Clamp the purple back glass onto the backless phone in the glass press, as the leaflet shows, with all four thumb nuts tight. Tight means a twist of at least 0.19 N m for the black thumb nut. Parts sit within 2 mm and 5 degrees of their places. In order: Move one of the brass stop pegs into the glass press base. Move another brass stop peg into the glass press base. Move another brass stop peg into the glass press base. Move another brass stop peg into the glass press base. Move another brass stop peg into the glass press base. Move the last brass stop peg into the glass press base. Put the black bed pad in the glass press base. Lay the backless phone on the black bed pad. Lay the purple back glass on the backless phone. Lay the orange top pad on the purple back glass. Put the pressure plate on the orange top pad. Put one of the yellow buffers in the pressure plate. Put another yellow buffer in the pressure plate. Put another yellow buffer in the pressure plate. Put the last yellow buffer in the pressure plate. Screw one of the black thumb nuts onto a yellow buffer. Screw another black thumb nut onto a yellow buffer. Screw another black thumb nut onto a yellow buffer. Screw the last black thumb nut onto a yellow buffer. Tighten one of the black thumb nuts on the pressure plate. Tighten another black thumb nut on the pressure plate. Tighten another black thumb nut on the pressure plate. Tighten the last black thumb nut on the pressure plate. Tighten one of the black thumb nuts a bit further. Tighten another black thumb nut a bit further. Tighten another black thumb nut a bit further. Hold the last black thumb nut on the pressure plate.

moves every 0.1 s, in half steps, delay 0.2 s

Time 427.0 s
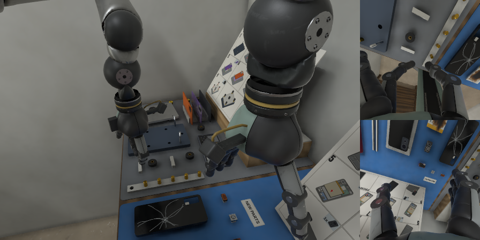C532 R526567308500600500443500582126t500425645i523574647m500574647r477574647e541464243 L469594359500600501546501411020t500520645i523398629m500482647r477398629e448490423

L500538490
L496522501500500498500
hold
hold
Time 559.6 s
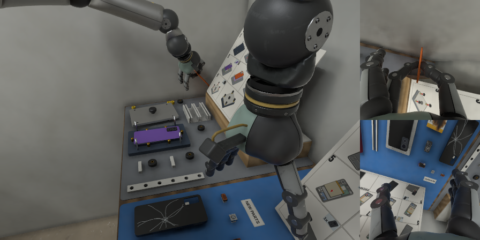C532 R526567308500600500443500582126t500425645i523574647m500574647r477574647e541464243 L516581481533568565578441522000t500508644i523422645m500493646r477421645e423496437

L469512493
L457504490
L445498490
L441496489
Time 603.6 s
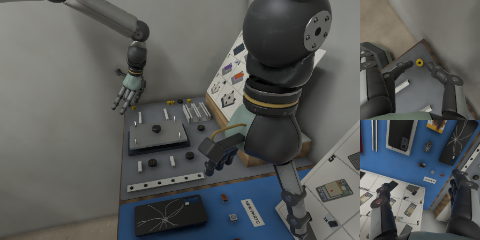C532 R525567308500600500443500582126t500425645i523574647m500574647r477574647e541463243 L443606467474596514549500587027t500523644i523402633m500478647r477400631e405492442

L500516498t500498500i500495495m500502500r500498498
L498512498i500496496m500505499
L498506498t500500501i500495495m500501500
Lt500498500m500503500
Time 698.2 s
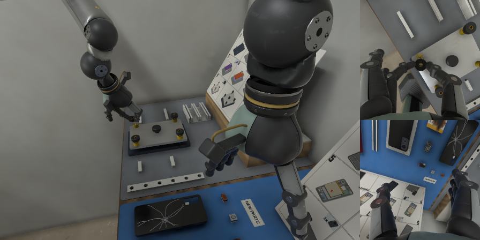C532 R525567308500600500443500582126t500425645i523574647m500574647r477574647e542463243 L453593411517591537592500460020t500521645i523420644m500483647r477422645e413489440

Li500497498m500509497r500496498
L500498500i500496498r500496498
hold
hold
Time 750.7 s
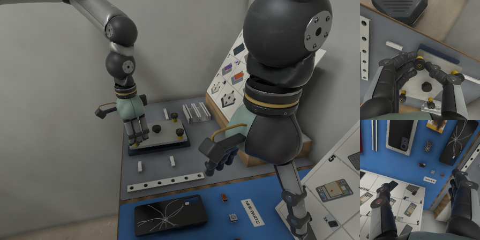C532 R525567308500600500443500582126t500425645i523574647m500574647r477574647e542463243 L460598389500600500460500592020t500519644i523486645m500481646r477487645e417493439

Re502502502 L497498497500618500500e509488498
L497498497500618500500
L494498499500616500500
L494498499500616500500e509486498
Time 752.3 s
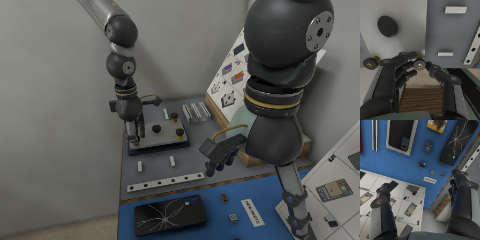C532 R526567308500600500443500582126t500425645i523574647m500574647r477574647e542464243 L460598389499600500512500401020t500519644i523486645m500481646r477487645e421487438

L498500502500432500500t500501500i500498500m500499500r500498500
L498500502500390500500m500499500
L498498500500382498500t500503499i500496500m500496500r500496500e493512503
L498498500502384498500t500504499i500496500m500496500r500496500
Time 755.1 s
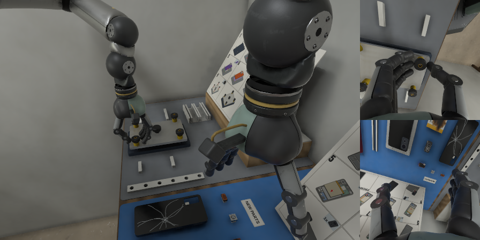C532 R525567308500600500443500582126t500425645i523574647m500574647r477574647e542464243 L460598390500600500409500459025t500523645i523479647m500480647r477480647e415499439

Lt500495498i500501499m500502499r500501499
L498498500t500491497i500501499m500503499r500502499
L498498500500508500500t500489496i500503498m500505498r500503498
L500498498500550500500r500503499e509490498
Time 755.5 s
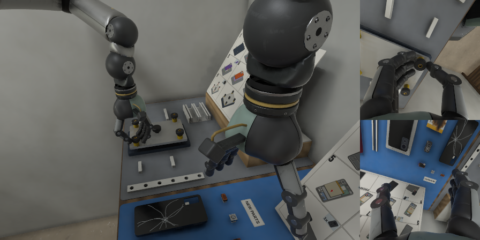C532 R525567308500600500443500582126t500425645i523574647m500574647r477574647e542464243 L460598390500600500414501449023t500522646i523482647m500481647r477483647e415500439

L500496498500594502500t500490497i500503499m500506498r500503499
L500496498500612500500m500507498
L500496498500618500500e506490499
L500496498500620500500
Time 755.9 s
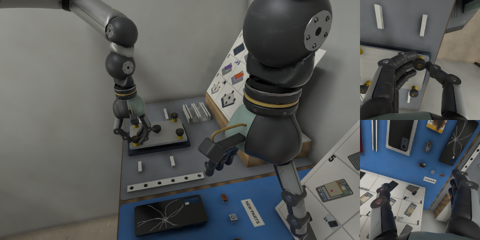C532 R525567308500600500443500582126t500425645i523574647m500574647r477574647e542464243 L460598389500600500401500483021t500519645i523485645m500480647r477486645e416498439

L499498496500620500500e508486500
L499496496500620500500
L499496496500618500500
L497498495500618500500e506488499
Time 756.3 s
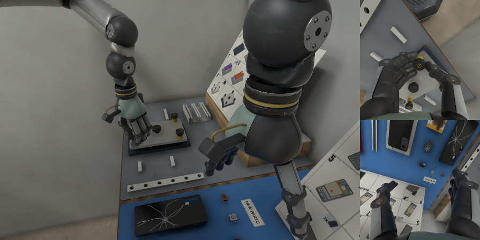C532 R525567308500600500443500582126t500425645i523574647m500574647r477574647e542464243 L460598390500600500418500557021t500519645i523486645m500480647r477487645e416496439

L497496497500618500500m500508498r500501500
L495496497500620500500
Re502504502 L495498497500616500500m500509497e507486497
L493498496500618500500i500501500
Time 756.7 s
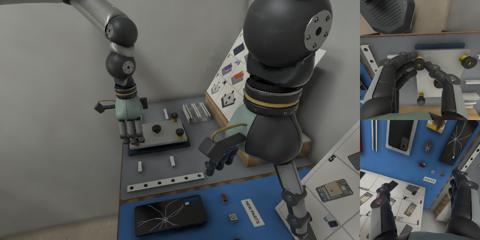C532 R526567308500600500443500582126t500425645i523574647m500574647r477574647e542463243 L460598390501600500504500600021t500519645i523486645m500480647r477488645e417494439

L493496496502618500500
L492498498502620500500e509486498
L494498501500620502500e509484498
L494496501500616502500
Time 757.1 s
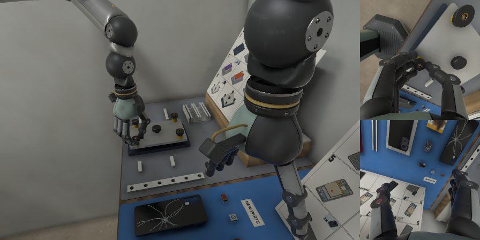C532 R526567308500600500443500582126t500425645i523574647m500574647r477574647e542464243 L460598389501600500579499561021t500519645i523487645m500480647r477488645e418491439

L494496501500616500500
L493498503500618500500e507484497
L493498503502618500500
L493496503502620500500t500490496m500508498
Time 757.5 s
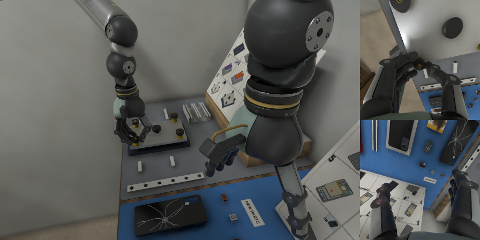C532 R526567308500600500443500582126t500425645i523574647m500574647r477574647e542464243 L460598389500600499597500476021t500519645i523487645m500481647r477488645e420489438

L495498503500618500500e500502500
L495498503500618500500
L497498503500616500500t500493497m500506498
L497498503500620500500t500498499m500502499
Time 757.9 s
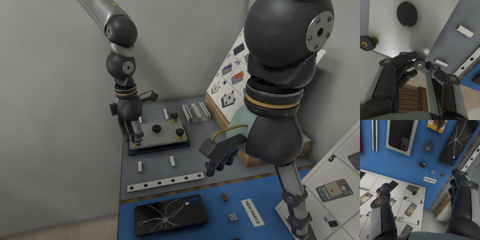C532 R526567308500600500443500582126t500425645i523574647m500574647r477574647e542464243 L460598389500600500542500409021t500519645i523487645m500481647r477488645e421487438

L497498503500602500500t500501500m500499500
L498498502500522500500i500499500r500499500
L498498502500438500500i500498500m500499500r500498500
L498498502500402500500t500501500m500498500
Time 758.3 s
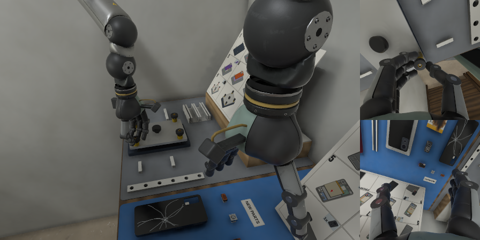C532 R525567308500600500443500582126t500425645i523574647m500574647r477574647e542464243 L460598389500600500460500408023t500521645i523487645m500480647r477488645e422485437

L498498502500394500500t500503500i500496500m500496500r500496500
Re500500502 L498498500502392500500t500505500i500493501m500495500r500492501e498510502
L498500498502392500500t500504499i500492501m500497500r500491501
L498500498500394500500t500503499m500499500
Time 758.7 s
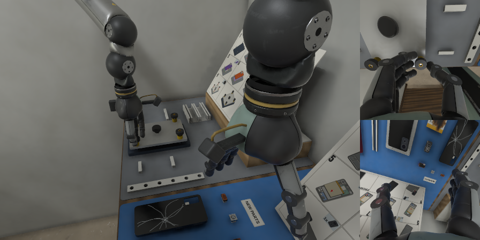C532 R525567308500600500443500582126t500425645i523574647m500574647r477574647e542464243 L460598390500600499519499402027t500523646i523485645m500478647r477486645e420488438

L496498499500394500500t500497499i500500501m500503499r500500501e495508503
L496498499500394500500t500495500i500503501m500506500r500503501
L498498498500402500500t500493500i500503501
L498500498500440500500t500495500i500504500m500505500r500504500
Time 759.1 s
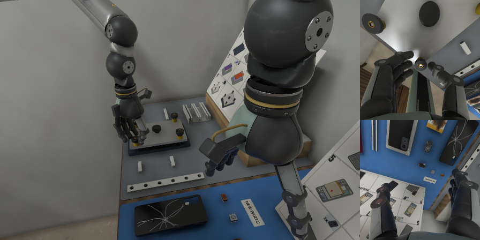C532 R526567308500600500443500582126t500425645i523574647m500574647r477574647e542464243 L460598390500600500584500446033t500527645i523478646m500476647r477478646e419490439

L498500500500478500500t500501500i500504500m500505500r500504500
L498500500t500497499i500501499m500501499r500501499
Lt500494498i500502499m500502499r500502499
L498498500502508500500t500489497i500503499m500503499r500503499
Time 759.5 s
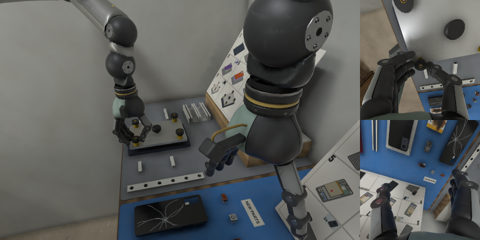C532 R525567308500600500443500582126t500425645i523574647m500574647r477574647e542464243 L460598389500600499599500490023t500522645i523482647m500481647r477482647e418492439

L498498500502546498500t500491497m500504499
L496500499500584498500t500491497i500503499m500505498r500503499e508486500
L496500499500602500500t500491497m500507498r500503499
L496500499502608500500
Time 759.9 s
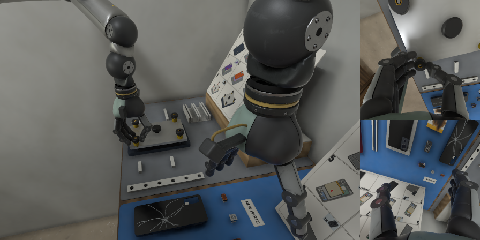C532 R526567308500600500443500582126t500425645i523574647m500574647r477574647e542464243 L460598389500600500597500476021t500520645i523485645m500482647r477486646e418492439

L496500499500608500500i500501500r500501500
L496500501500610500500
L496500501500610500500e507486497
L496500501500608500500t500494498m500505499
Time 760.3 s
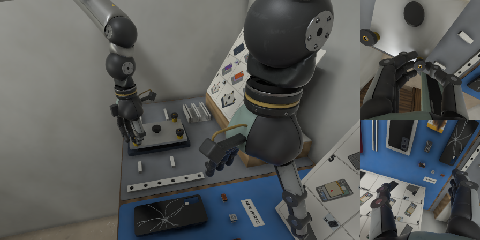C532 R526567308500600500443500582126t500425645i523574647m500574647r477574647e542464243 L460599389500600500553500415020t500520644i523487645m500482647r477488645e420489438

L496500501500606500500t500498500m500502500
L496498501500600500500t500501500i500499500m500499500
L498496502500562500500r500499500
L498494502500524500500i500498500m500499500
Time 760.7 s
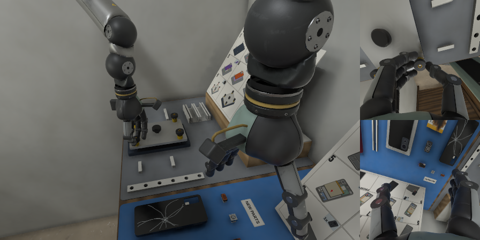C532 R526567308500600500443500582126t500425645i523574647m500574647r477574647e542464243 L460599389501600500475500403021t500520645i523487645m500481647r477488645e421487438

L498486500t500500499i500498500m500499500r500498500
L498480500t500502499i500496500m500497500r500496500e500484498
L498486500t500507500i500491501m500493500r500490501e502484498
Li500489501r500488501e502496498
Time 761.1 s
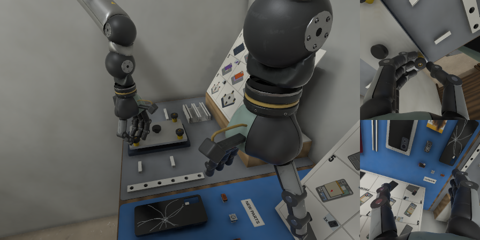C532 R525567308500600500443500582126t500425645i523574647m500574647r477574647e542464243 L460597390500600500450500414024t500522645i523486645m500480647r477487645e421485438

Li500491501r500490501
Li500494501
Lr500497501
hold
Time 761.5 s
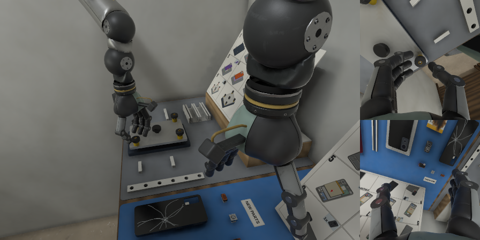C532 R525567308500600500443500582126t500425645i523574647m500574647r477574647e542464243 L460596390500600500450500414036t500528645i523476646m500474647r477476646e421484438

L498496498
L500490500
L502486500500486500500
L508484502500460500500
L514486501500432500500
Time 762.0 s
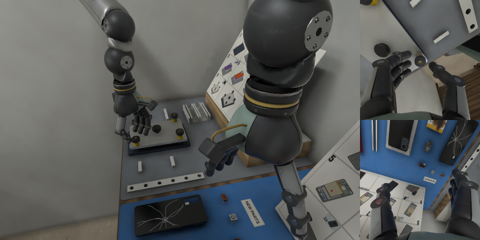C532 R525567308500600500443500582126t500425645i523574647m500574647r477574647e542464243 L460595390500600500450500414037t500529645i523474647m500473647r477473647e421483438

L520490502500410500500
L520494502500398500500e513506495
L522494503500394500500e513506495
L522494503500394500500e513506495
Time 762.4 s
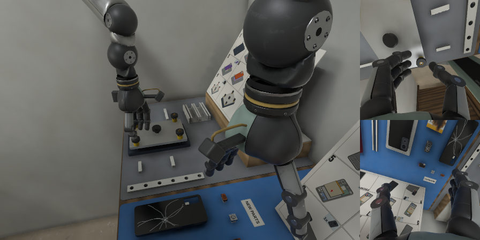C532 R525567308500600500443500582126t500425645i523574647m500574647r477574647e542464243 L463592390500600500494500400037t500529645i523474647m500473647r477473647e421483438

L520494504500396500500e509510498
L520494504500394500500e511508496
L521496505500394500500
L522496503500396500500
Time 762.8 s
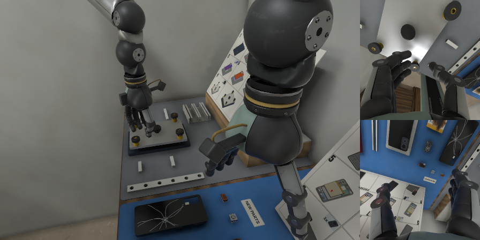C532 R526567308500600500443500582126t500425645i523574647m500574647r477574647e542464243 L468591391500600500560500420037t500529645i523474647m500473647r477473647e423484437

L522496503500392500500
L522498503500394500500
L522498503500396500500e513510495
L524498503502394500500e518508494
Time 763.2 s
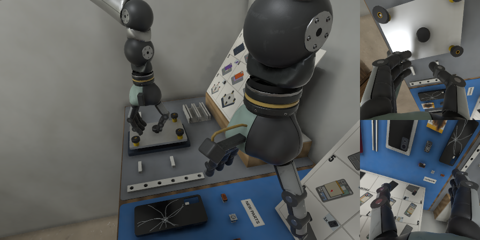C532 R526567308500600500443500582126t500425645i523574647m500574647r477574647e542464243 L474590392500600500600500498037t500529645i523474647m500473647r477473647e425487436

L524500503502394500500e518512494
L521500505500394500500e511510496
L523496505500392498500e513494495
L522498503500394498500e516494493
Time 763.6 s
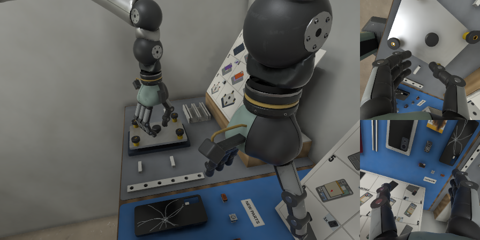C532 R525567308500600500443500582126t500425645i523574647m500574647r477574647e542464243 L479591393499600500572500570037t500529645i523474647m500473647r477473647e428489435

L522498503500394500500e516504493
Re501500504 L520498504500394500500e514512493
Re502504502 L521498505500396500500e516496491
L521500505500394500500e518494492
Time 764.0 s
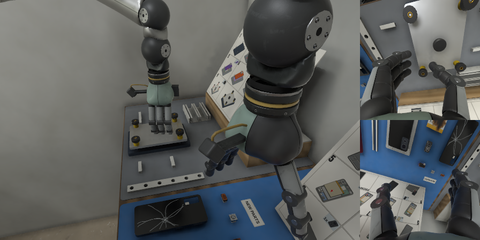C532 R525567308500600500443500582126t500425645i523574647m500574647r477574647e542463243 L484590394500600500498500600037t500529645i523474647m500473647r477473647e431489434

L524498503500394500500
L520498502500396500500e514504493
L520498504500392500500e516494491
L521498505502394498500e516506493
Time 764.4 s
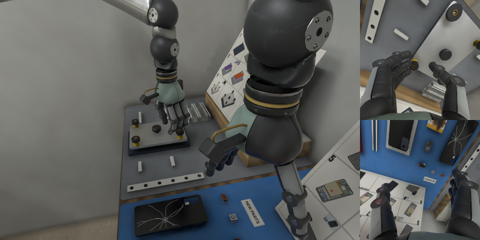C532 R526567308500600500443500582126t500425645i523574647m500574647r477574647e542464243 L489590395500600500428500569037t500529645i523474647m500473647r477473647e434490432

L523498505502392498500e516514493
L518502502500410500500e516502491
Re499494504 L510504502500440500500e514492493
L503504503500470500500
